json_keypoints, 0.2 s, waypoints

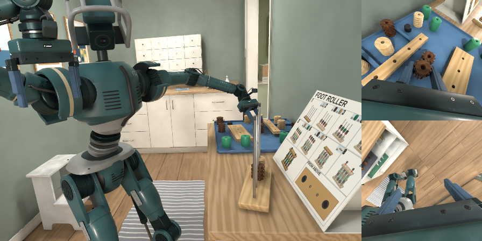R 259 -326 346, 0 0 -100, 0 -100 0, 110. L 390 662 65, 63 -38 -68, -52 -86 0, 41. Base. Camera 807 -593 408, -57 78 -25, 81 58 -7
{"right": {"points": [259.2, -325.8, 465.5, 259.2, -260.8, 345.5, 259.2, -390.8, 345.5]}, "left": {"points": [314.9, 707.5, 147.2, 374.3, 636.3, 65.3, 405.6, 688.2, 65.3]}, "base": [0.0, 0.0, 0.000]}

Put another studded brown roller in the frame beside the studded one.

{"right": {"points": [259.1, -326.0, 465.5, 259.2, -260.9, 345.5, 259.2, -390.9, 345.5]}, "left": {"points": [322.8, 665.8, 224.4, 384.6, 597.9, 142.9, 411.3, 641.9, 142.8]}, "base": [0.0, -0.1, 0.000]}
